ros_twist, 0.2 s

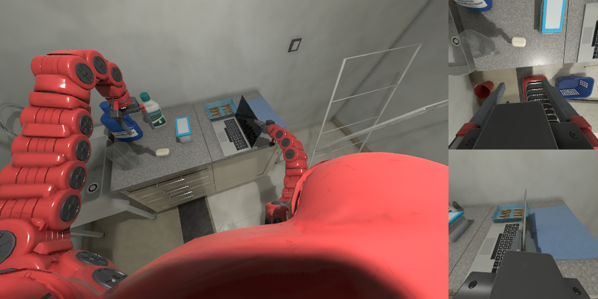R 682 -414 1056, 91 8 -41, 0 -98 -20, 6. L 654 169 1234, 0 0 -100, 0 -100 0, 80. Camera 150 -23 1706, 52 -18 -83, -33 -95 0

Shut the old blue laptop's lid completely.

right_twist: {linear: {x: -0.004, y: 0.118, z: 0.010}, angular: {x: -0.69, y: 0.01, z: 0.02}}
right_gripper: {position: 0.003}
left_twist: {linear: {x: 0.000, y: -0.001, z: 0.000}, angular: {x: 0.00, y: 0.00, z: 0.00}}
left_gripper: {position: 0.080}
